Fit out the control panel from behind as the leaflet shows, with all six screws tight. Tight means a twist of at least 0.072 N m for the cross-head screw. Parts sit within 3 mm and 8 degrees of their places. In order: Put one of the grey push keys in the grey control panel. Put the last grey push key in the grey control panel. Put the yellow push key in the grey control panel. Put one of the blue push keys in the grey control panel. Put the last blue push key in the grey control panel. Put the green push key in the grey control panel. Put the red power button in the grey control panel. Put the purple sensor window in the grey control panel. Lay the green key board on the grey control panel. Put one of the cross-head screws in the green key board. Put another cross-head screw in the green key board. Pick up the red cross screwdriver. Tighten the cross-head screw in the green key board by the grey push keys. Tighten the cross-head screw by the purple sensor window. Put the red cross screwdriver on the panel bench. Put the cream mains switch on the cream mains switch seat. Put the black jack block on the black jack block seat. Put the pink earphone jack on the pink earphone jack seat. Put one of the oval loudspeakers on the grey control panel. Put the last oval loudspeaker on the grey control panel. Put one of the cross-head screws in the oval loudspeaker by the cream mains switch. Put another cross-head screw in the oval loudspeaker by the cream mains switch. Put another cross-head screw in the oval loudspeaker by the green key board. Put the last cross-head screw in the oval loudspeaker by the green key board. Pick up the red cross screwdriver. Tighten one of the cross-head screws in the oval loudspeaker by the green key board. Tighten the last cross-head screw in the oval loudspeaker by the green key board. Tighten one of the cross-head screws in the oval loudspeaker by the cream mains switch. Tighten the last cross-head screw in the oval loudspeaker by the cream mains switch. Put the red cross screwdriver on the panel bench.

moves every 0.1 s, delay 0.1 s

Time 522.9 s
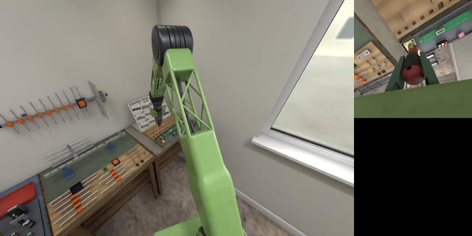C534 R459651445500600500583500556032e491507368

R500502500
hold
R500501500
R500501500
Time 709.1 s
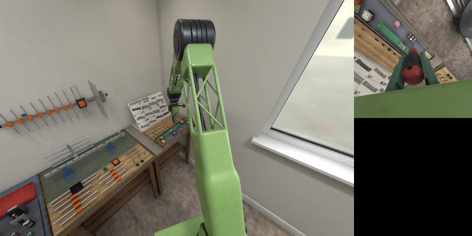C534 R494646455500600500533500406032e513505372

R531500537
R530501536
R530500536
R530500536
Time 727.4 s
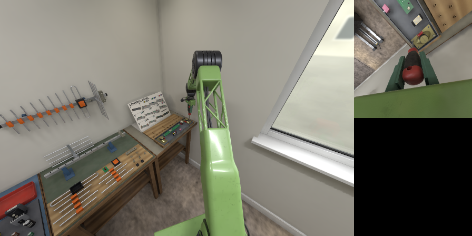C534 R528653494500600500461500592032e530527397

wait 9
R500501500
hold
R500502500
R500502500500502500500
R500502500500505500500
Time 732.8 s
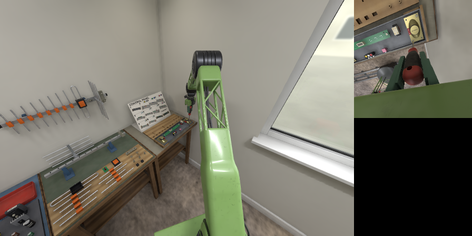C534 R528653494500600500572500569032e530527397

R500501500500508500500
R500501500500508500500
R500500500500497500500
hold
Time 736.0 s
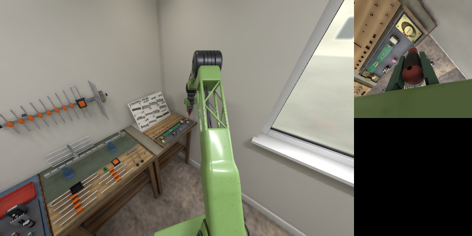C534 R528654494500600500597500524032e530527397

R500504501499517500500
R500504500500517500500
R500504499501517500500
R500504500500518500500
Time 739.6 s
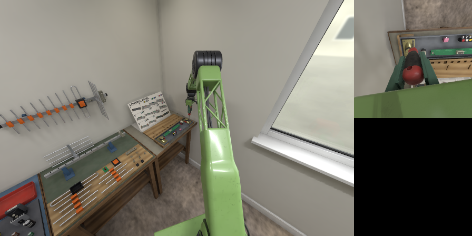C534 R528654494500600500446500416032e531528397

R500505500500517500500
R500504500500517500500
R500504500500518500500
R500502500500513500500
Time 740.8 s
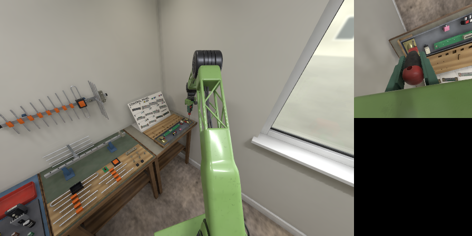C534 R528653494499600500427500432032e531527397

hold
hold
hold
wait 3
R499500500500500499500
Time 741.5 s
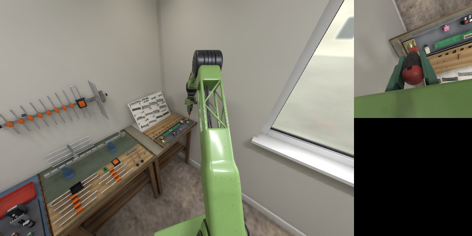C534 R528652494499600500427500432032e531527397

R499500500500491499500
R500500500500474500500
R500500500500463500500
R500500500500461500500
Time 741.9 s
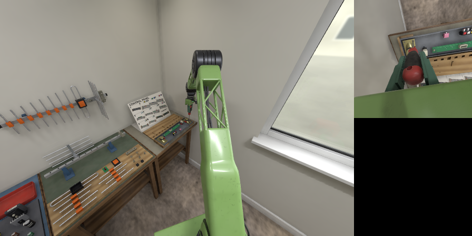C534 R528652494500600500454500411032e530527397

R499499500500460500500
R500499500500460500500
R500500500500460500500
R500500499500460500500
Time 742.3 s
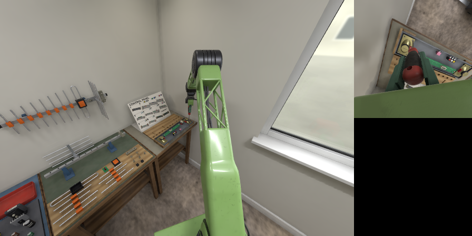C534 R528652494500600500514500401032e530527396

R500500499500460500500
R500500500500460500500
R500500500500461500500
R500499500500461500500
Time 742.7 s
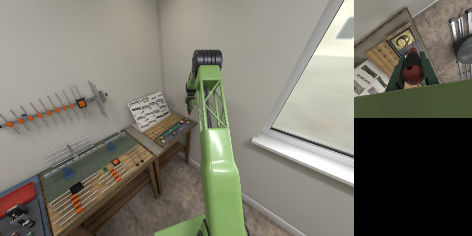C534 R528652494500600500568500427032e530527396

R501499500500460500500
R501500500500460500500
R500500500500460500500
R500500500500461500500
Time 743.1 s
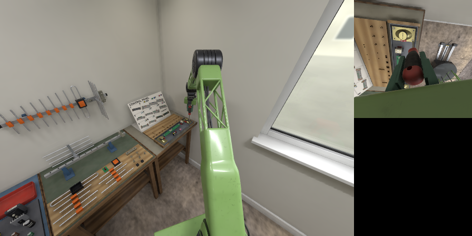C534 R528652494500600500598500480032e530526396

R499500500500461499500
R499500500500461499500
R500499500500461500500
R501500500500461500500
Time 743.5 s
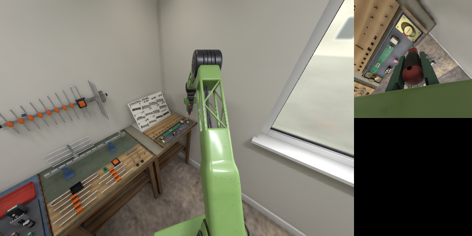C534 R528652494500600500592500540032e530526396

R500500500500461500500
R500500500500461500500
R501499500500461500500
R500499500500461500500
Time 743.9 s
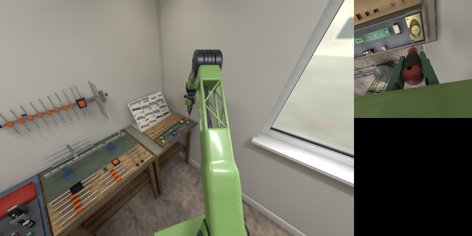C534 R528652494500600500553500585032e530526396

R500500500500461500500
R499500500500461499500
R499500500500461499500
R500500500500461500500
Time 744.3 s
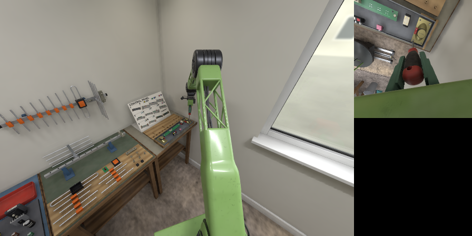C534 R528652494500600500503500600032e530526396

R500500500500461500500
R500499500500461500500
R500499500500461500500
R501500500500467500500
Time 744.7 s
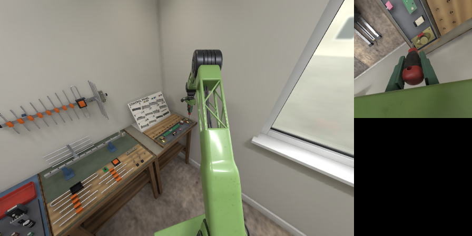C534 R528652494500600500439500579032e530526396

R500500500500482500500
hold
hold
hold
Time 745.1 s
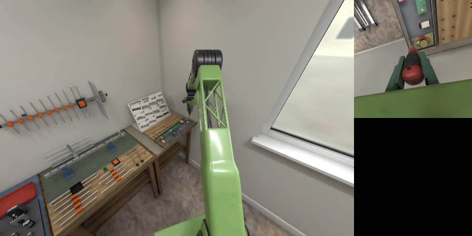C534 R528652494500600500427500569032e530526396

hold
R500500500
R500501500
R500502500
R500502500
R500502500
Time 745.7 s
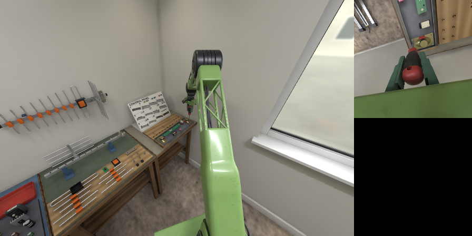C534 R528653494500600500427500569032e530527396

R500502500
R500503500
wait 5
R500503500
hold
R500504500
hold
R500504501499504500500
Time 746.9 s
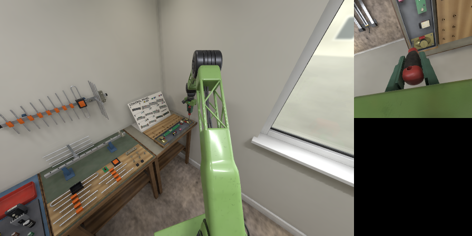C534 R528653494500600501427500569032e530527397

R500504501499516500500
R500504500500525500500
R500504499501528500500
R500504500500528500500
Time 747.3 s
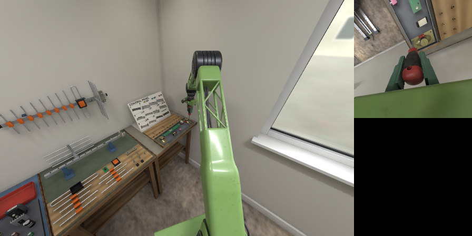C534 R528654494500600500444500583032e530527397

R499504500500528500500
R499504500500528500500
R499504500500528500500
R501504500500528501500
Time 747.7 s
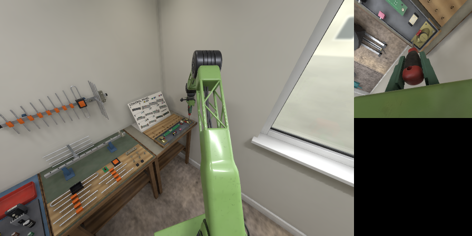C534 R528654494501600501483500599032e530527397

R501504500500529501500
R500504500500529500500
R500504501499528500500
R500504500500528500500
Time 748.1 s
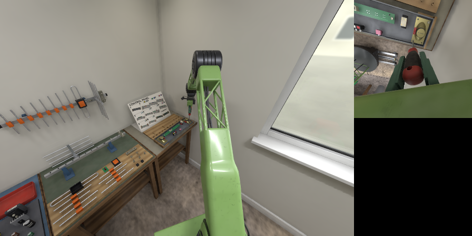C534 R528654494500600500527500596032e530527397

R499504500500528500500
R500504500500528500500
R501504500500529501500
R501505500500529501500
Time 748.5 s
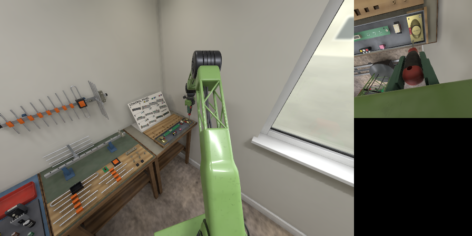C534 R528654494500600500568500573032e530527397

R500504500500528500500
R499504500500528499500
R500504500500528500500
R500504500500528500500
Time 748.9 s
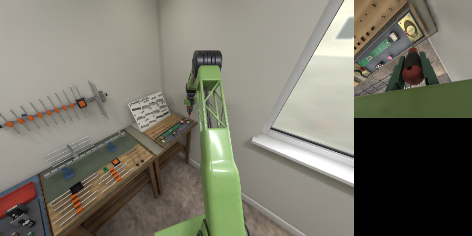C534 R528654494500600501593499537032e530527397

R500505500500529500500
R500504500500529500500
R500504500500528500500
R500504500500528500500
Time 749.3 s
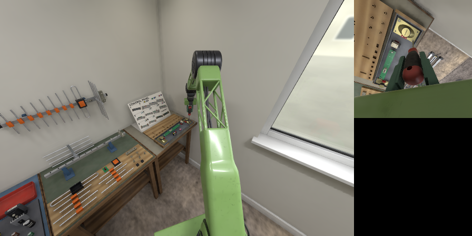C534 R528654494500600500600500494032e530527397

R500504500500528500500
R500505500500528500500
R500504500500529500500
R500504500500529500500
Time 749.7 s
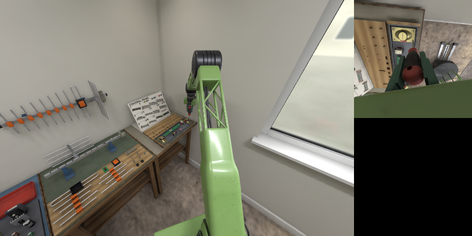C534 R528654494500600501591500458032e530527397

R501504500500528501500
R501504500500528501500
R500505500500529500500
R499504500500528499500
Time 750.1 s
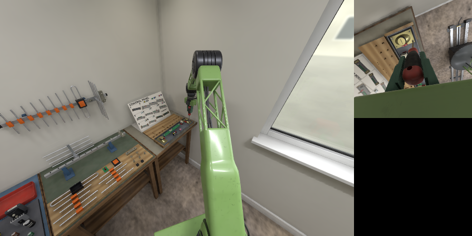C534 R528654494499600501565501424032e530527397

R500504501499528500500
R501504500500529501500
R500504500500528500500
R499505500500528499500
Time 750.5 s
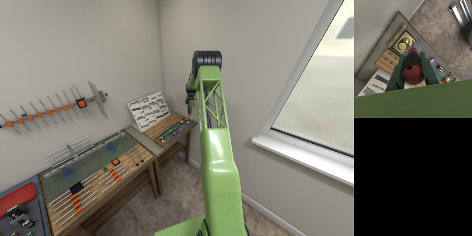C534 R528654494500600501521501402032e530527397

R500505500500528500500
R501504500500528501500
R500504500500529500500
R499505500500529499500
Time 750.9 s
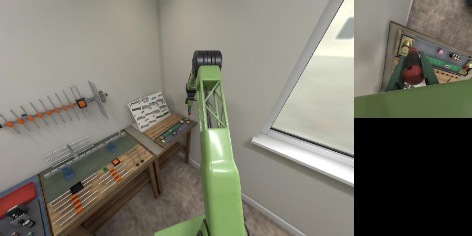C534 R528654494500600500478500402032e530527397

R500504500500528500500
R501504500500528501500
R500505500500528500500
R500503500500523500500
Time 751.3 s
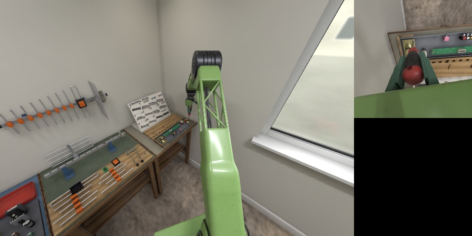C534 R528654494500600501439500421032e530527397

R501499500
R500499500500500500500
R500499500500496500500
R500499500500496500500
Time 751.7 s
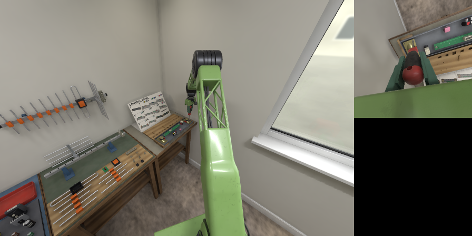C534 R528653494500600500429500430032e530527397

R500498500500498500500
R499498500
R500498500
hold
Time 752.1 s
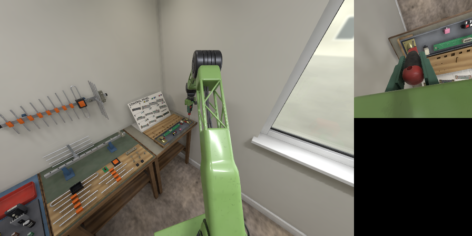C534 R528653494500600500431500427032e530527397

R500499500
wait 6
R500499500500499500500
R500499500500486500500
R500500500500470500500
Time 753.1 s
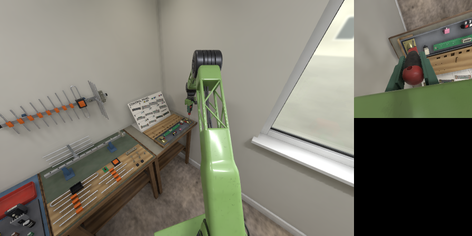C534 R528652494500600500434500425032e530527396

R500500500500463500500
R500500500500461500500
R500500500500461500500
R501500500500461500500
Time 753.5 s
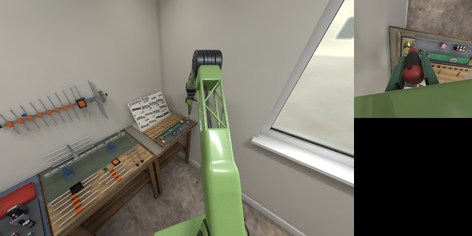C534 R528652494500600501485501401032e530527397

R501500500500461500500
R500499500500461500500
R499500500500460500500
R498500500500460499500
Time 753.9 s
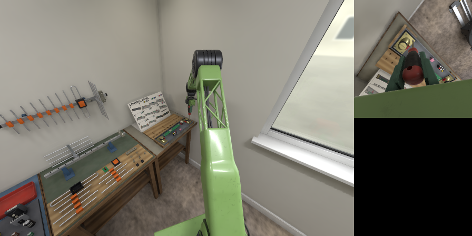C534 R528652494500600500537501407032e530527396

R499500500500461499500
R501499500500461500500
R501499501499461500500
R500500501499461500500
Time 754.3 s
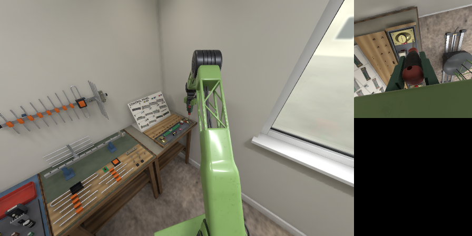C534 R528652494500600501584500446032e530527396

R499501500500460500500
R500500499500460500500
R500499499500461500500
R500500500500461500500
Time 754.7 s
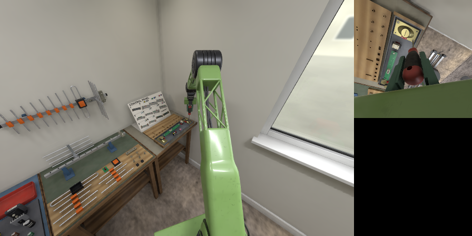C534 R528652494500600500599500512032e530527397

R500499500500461500500
R500500500500461500500
R500500500500462500500
R500500500500474500500
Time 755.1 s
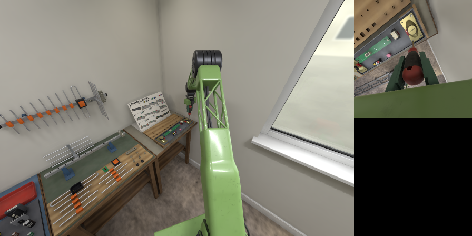C534 R528652494500600500575500566032e530527397

R500500500500490500500
hold
hold
hold
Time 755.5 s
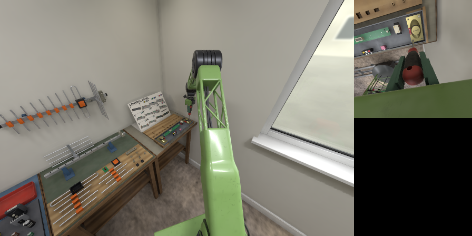C534 R528653494500600500564500577032e530527397

hold
R500501500
R500502500
R500502500
R500502500
R500502500
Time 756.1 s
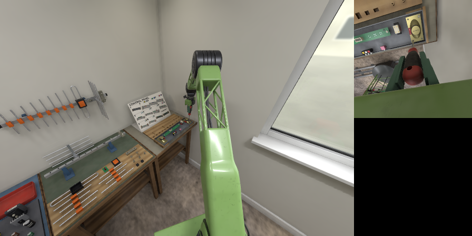C534 R528653494500600500564500577032e530527397

R500503500
hold
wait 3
R500503500
hold
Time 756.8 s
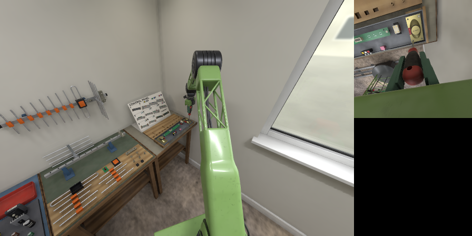C534 R528654494500600500564500577032e530527397

hold
R500503500
R500504500
R500504500500504500500
R500504500500514500500
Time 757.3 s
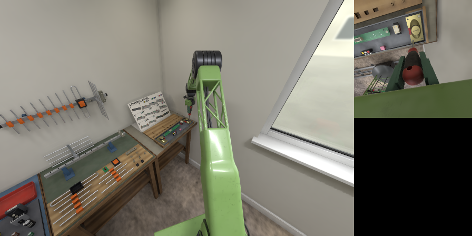C534 R528654494500600500566500575032e530527397

R500504500500522500500
R500504500500526500500
R500504500500527500500
R500504500500526500500
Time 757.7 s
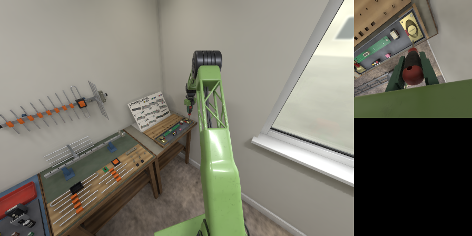C534 R528654494500600500589500546032e530527397

R500504500500526500500
R500504500500526500500
R500504500500526500500
R500504500500526500500
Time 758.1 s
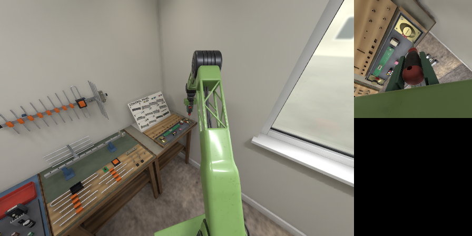C534 R528654494500600501599500514032e530527397

R500504500500526500500
R500504500500527500500
R500504501499527500500
R500504501499526500500
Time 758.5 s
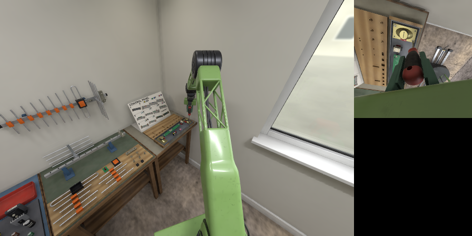C534 R528654494500600500595500469032e530528397

R500504500500526500500
R500504499501526500500
R500504500500526500500
R500504500500526500500
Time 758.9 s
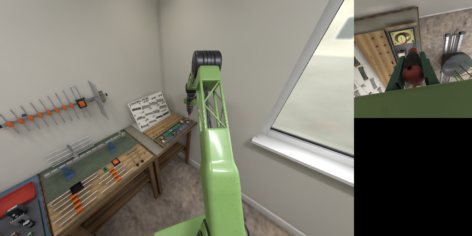C534 R528654494500600500575500434032e530527397

R500504500500526500500
R500504500500527500500
R501504500500527501500
R501504500500526501500
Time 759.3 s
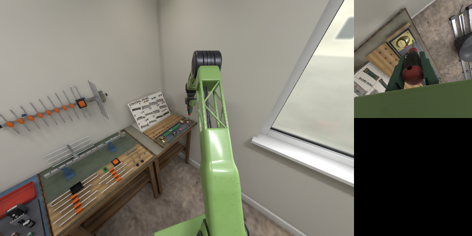C534 R528654494500600501543500410032e530527397

R500504500500526500500
R499504500500526499500
R500505500500526500500
R501504500500526501500
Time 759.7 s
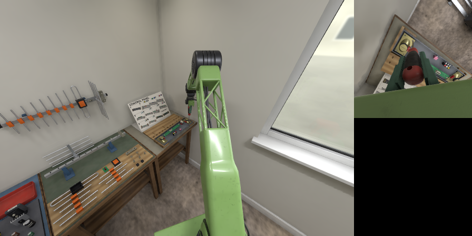C534 R528654494500600501505501400032e530527397

R500504500500526500500
R499504500500527499500
R500504501499527500500
R501504500500526501500
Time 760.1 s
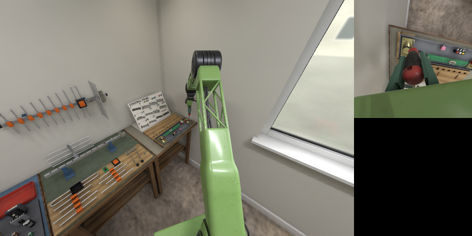C534 R528654494501600500465500406032e530528397

R500504500500526500500
R499504500500526499500
R500503500500521500500
R501500499
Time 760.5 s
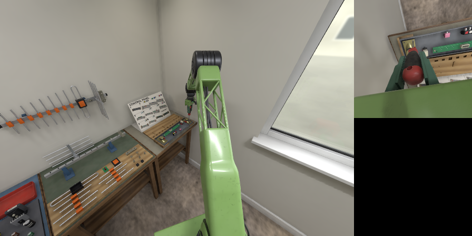C534 R528654494501600500436501423032e530527397

R500498500500500500500
R500498501499496500500
R500499500500496500500
R500499500500498500500
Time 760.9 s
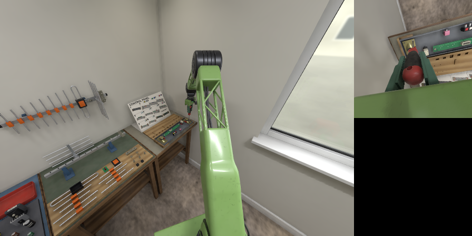C534 R528654494500600500436500423032e530527397

R500497500
hold
R500498500
hold
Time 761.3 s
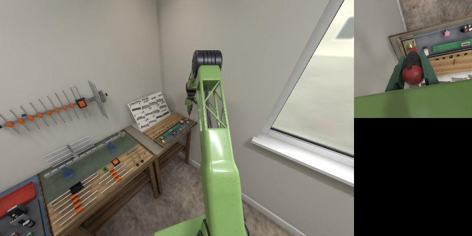C534 R528653494500600500436500423032e530527397

hold
hold
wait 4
R500500500500494500500
R500500500500478500500
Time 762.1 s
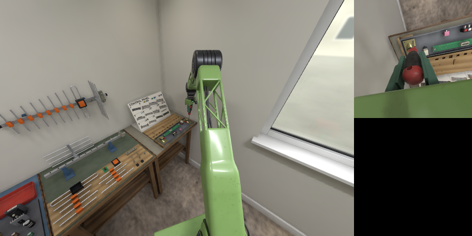C534 R528652494500600500439500420032e530527397

R500500500500465500500
R500500500500461500500
R500499500500461500500
R500499500500461500500
